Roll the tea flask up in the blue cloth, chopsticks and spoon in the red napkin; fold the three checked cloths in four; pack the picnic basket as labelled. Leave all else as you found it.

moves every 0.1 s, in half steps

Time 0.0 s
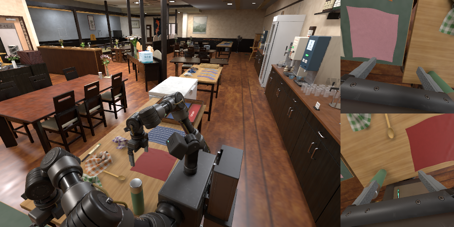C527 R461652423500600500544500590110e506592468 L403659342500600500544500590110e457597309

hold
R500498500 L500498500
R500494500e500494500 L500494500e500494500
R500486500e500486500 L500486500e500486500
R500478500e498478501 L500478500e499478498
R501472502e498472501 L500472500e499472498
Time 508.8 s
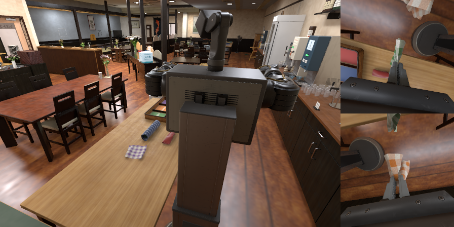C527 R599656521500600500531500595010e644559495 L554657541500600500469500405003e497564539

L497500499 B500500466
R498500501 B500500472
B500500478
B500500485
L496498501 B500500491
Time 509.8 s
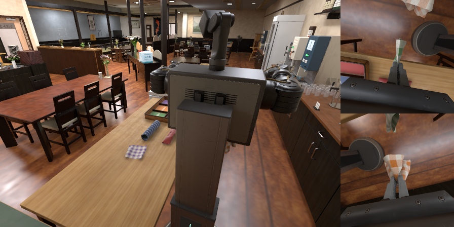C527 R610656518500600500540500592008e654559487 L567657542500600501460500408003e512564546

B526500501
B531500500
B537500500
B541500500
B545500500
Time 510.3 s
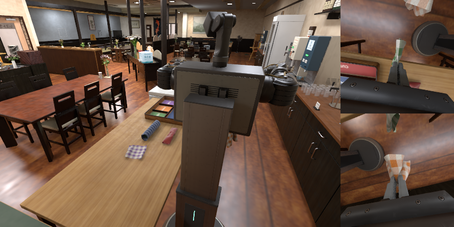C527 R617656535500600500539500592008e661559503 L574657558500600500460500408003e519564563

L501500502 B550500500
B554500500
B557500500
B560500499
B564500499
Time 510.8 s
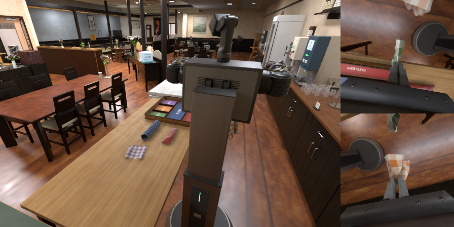C527 R630656565500600500540500592008e672559530 L587657589500600500460500408003e531564590

B566500499
B567500500
B567500500
B570500500
B569500499
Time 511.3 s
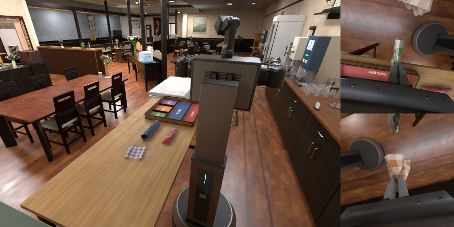C527 R643656596500600500540500592008e687559564 L600657620500600500460500408003e545564624

B568500499
R500500500 B569500499
B569500500
B567500500
B564500500
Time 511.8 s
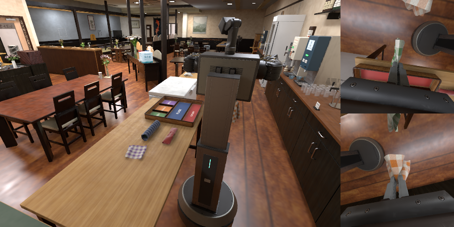C527 R658656630500600500540500592008e702560598 L615657654500600500460500408003e560564658

B562500499
B558500499
B555500499
B552500500
B548500500
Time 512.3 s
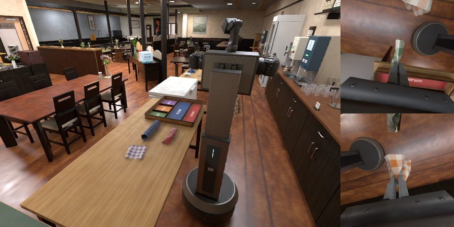C527 R671656658500600500540500592008e714559626 L628657682500600500460500408003e573564686

B543500500
B539500500
B534500500
B528500500
B523500500
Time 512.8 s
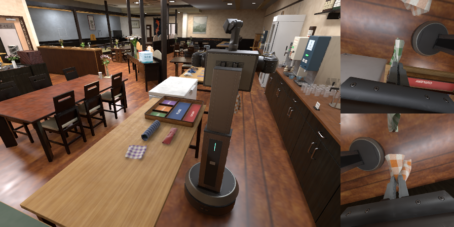C527 R679656678500600500540500592008e722559645 L637657702500600500460500408003e581564705

B518500500
B512500499
B506500500
B502500502
B501500506
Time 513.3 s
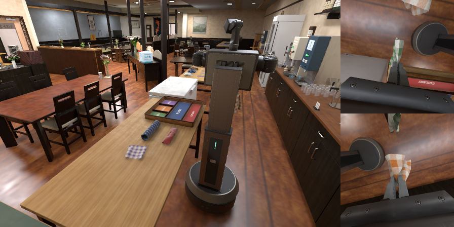C527 R681656682500600500540500592008e725560650 L638657706500600500460500408003e583564710

B502500512
B504500520
B506500527
L498502504 B507500533
R497500502 B509500539
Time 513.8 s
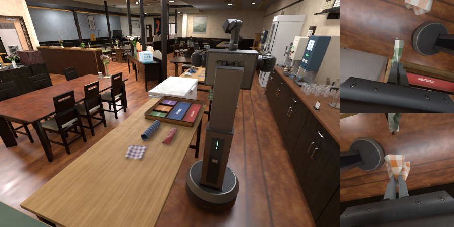C527 R672656691500600500531500595008e719560661 L627657711500600500469500405003e573564710

B510500545
B511500550
B512500557
R498500501 L498500501 B513500561
L497500499499498498500 B514500566
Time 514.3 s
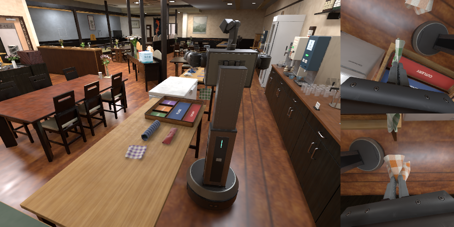C527 R649656707500600500511500599008e702560686 L601657717500600500489500401003e550564705

R497500499500498500500 B515501570
B516501575
B517501577
B517501579
L500500500 B518501583
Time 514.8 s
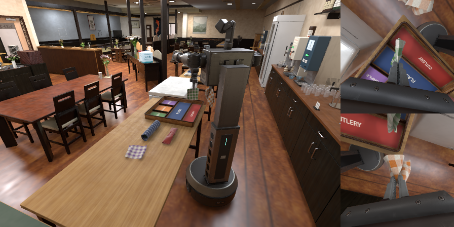C527 R613656720500600500482500598008e671560715 L564657716500600500518500402003e518564691

B518501585
R497498499 B518501585
B519501587
B519501587
L499498498 B519501588
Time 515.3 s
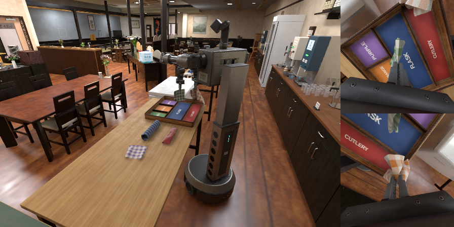C527 R570656722500600500452500588009e627559735 L525657703500600500548500412003e490564665

B519501587
B518501584
B517501582
B517501580
B516501575
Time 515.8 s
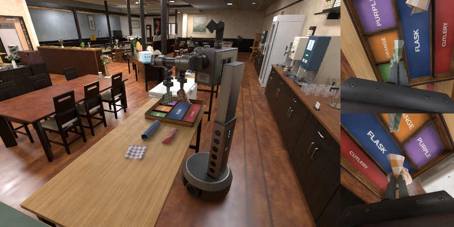C527 R531656712500600500428500569009e580559741 L493657680500600500572500431003e471564632

B516501572
B515501568
R503500501 L503500501 B514501564
B512501558
B512501552
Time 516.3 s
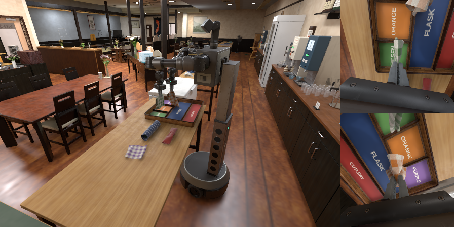C527 R503656695500600500413500550009e543560736 L474657655500600500587500450003e464564603

L503498501 B511501546
B509501540
B507501534
B506501527
R503498501 L501498502 B505501521
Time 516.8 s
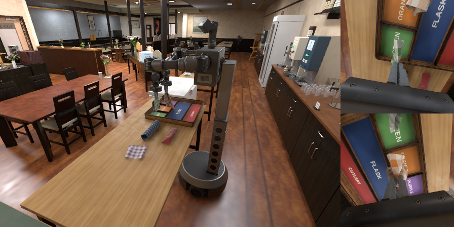C527 R490656684500600500407500538009e522560728 L466657640500600500592500462003e463564586

B503500514
R502500503500502500500 L502500503 B502500507
R502500503
hold
L500498500
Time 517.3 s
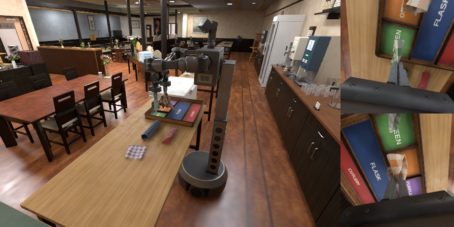C527 R488656682500600500407500537009e518560727 L465657639500600500593500464003e463564583

hold
hold
hold
hold
hold
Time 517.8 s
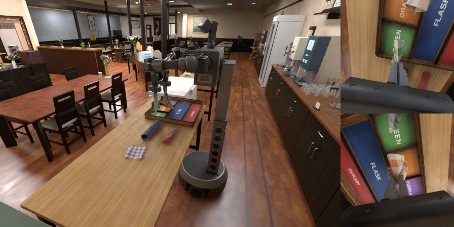C527 R488656682500600500407500537009e518560727 L465657639500600500593500464003e463564583

hold
hold
hold
hold
hold
